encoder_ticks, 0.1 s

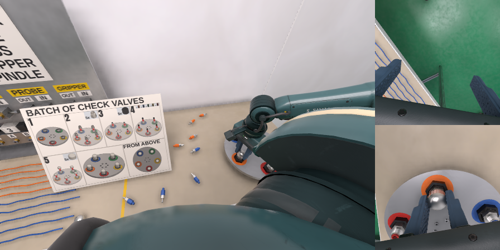R joints 57 105 -83 138 -104 68 -52, 234 -387 81, 0 -1 -100, 100 -3 0, 27. L joints 102 107 -77 131 -76 110 -129, 237 424 265, 0 0 -100, -42 91 0, 110. Torso joints 450. Base. Head -34 45. Camera 97 -46 531, 59 -40 -70, -56 -83 0
2694,3237,1105,3617,862,2817,1460,27,3210,3268,1167,3543,1182,3302,583,110,450,0,0,2048,1658,2556

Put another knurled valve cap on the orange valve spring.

2691,3239,1101,3614,861,2806,1626,22,3210,3267,1168,3543,1183,3303,585,110,450,0,0,2048,1658,2556
